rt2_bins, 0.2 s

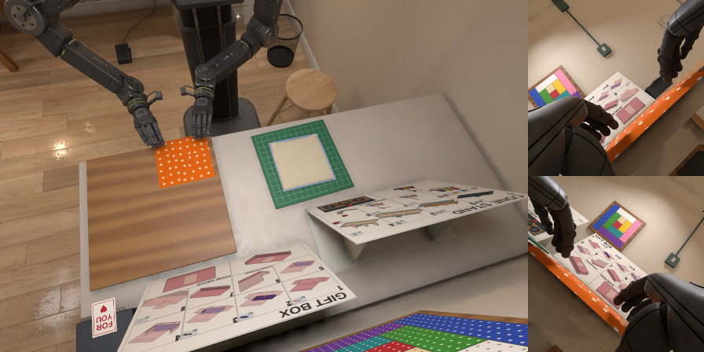R 397 -246 849, 72 19 -66, 64 17 75, 70, tips 13 -2 105, 18 80 105, 3 80 105, -10 81 102, -23 81 89. L 397 -122 851, 72 -19 -67, -65 17 -74, 70, tips 12 3 105, 18 -80 105, 3 -80 105, -10 -81 102, -23 -80 90. Base. Camera 911 -91 1633, -37 16 -91, 26 96 6

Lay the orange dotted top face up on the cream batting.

0 131 129 131 128 128 128 56 128 132 128 128 123 128 128 123 128 128 124 128 128 124 129 131 128 131 128 128 128 55 128 124 128 128 133 128 128 133 128 128 132 128 128 133 129 128 128 128
